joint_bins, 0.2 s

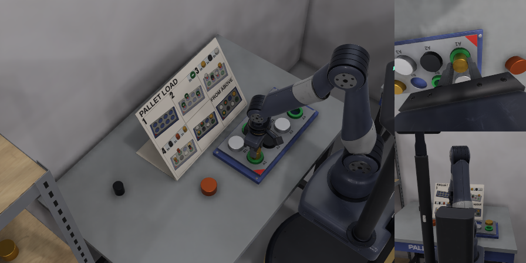R joints -21 22 112 0 46 11, 368 118 83, 0 0 -100, -16 99 0, 35. Torso joints 520. Base. Camera -164 996 1616, 39 -43 -81, -77 -63 -4

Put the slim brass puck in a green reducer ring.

128 131 129 128 124 128 41 128 128 128 128
